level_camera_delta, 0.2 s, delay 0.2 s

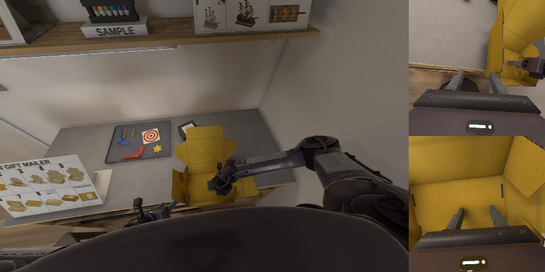R 68 770 215, -2 96 26, 100 0 9, 60. L -167 697 107, 30 76 58, 90 -42 9, 60. Base. Head -9 54. Camera 1587, 0 81 58, 100 0 0

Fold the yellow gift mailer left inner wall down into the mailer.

R501504500500500500500 L501498502499500499501 B500500500
